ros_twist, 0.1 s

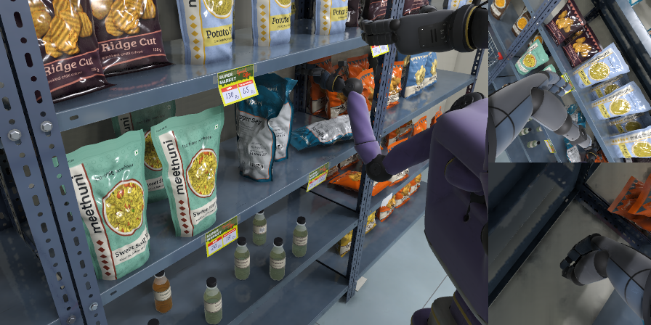R 532 -608 1190, 99 -2 12, -2 -100 1, 0, tips 17 38 105, 26 46 107, 7 46 107. L 472 92 1452, 4 -100 -2, -95 -5 31, 83, tips 17 11 104, 26 -92 107, 7 -92 107. Camera 732 795 1547, 0 -89 -46, -100 0 -1

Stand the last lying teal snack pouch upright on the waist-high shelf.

right_twist: {linear: {x: 0.001, y: 0.029, z: -0.053}, angular: {x: -0.06, y: 0.16, z: -0.08}}
right_gripper: {position: 0.001}
right_thumb: {thumb_x: 0.000, thumb_y: -0.016, thumb_z: -0.003}
right_index: {index_x: 0.000, index_y: 0.009, index_z: 0.000}
right_middle: {middle_x: 0.000, middle_y: 0.012, middle_z: -0.003}
left_twist: {linear: {x: 0.000, y: 0.000, z: 0.000}, angular: {x: 0.00, y: 0.00, z: 0.00}}
left_gripper: {position: 0.083}
left_thumb: {thumb_x: 0.000, thumb_y: 0.000, thumb_z: 0.000}
left_index: {index_x: 0.000, index_y: 0.000, index_z: 0.000}
left_middle: {middle_x: 0.000, middle_y: 0.000, middle_z: 0.000}
